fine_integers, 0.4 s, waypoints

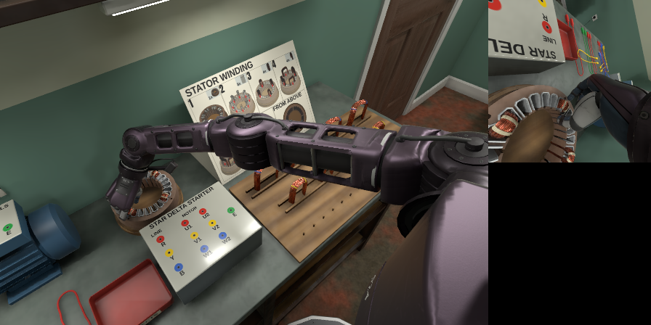R 657 -53 80, 34 -5 -94, -13 99 -10, 20, tips 13 16 104, 13 63 104, 5 36 60, -9 35 53, -18 34 47. Base. Camera 196 145 674, 34 -58 -74, -88 -47 -4
65680,-5348,7974,-2129,27885,-1091,2035,1256,1639,10377,1252,6286,10433,520,3582,6028,-876,3467,5289,-1840,3398,4707,0,0,0

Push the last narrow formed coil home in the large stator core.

65649,-5359,8061,-2129,27885,-1092,1663,1256,1839,10477,1251,5986,10533,520,3682,6228,-874,3361,5529,-1818,3398,4707,-4,-6,-5
